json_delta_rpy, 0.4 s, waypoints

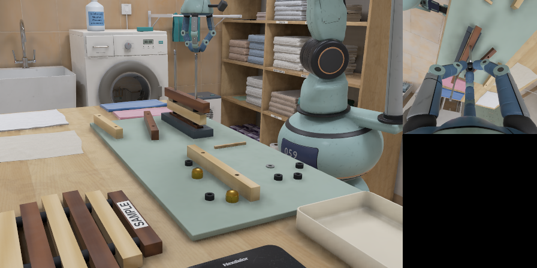R 325 -185 278, 0 0 -100, 97 -26 0, 13, tips 0 -14 146, 13 7 146, -13 7 146. Base. Camera 1039 795 363, -58 -77 -28, -80 60 1

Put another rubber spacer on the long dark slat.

{"arm": {"position": {"x": 1.2, "y": -0.9, "z": -7.1}, "rotation": {"roll": 0.0, "pitch": -0.3, "yaw": 0.2}, "grip": 0.00, "thumb": {"thumb_x": 0.0, "thumb_y": 5.2, "thumb_z": -2.2}, "index": {"index_x": -8.2, "index_y": -4.5, "index_z": -4.0}, "middle": {"middle_x": 7.9, "middle_y": -3.0, "middle_z": -3.9}}, "base": {"forward": -0.2, "left": -0.4, "turn_left": 0.0}}
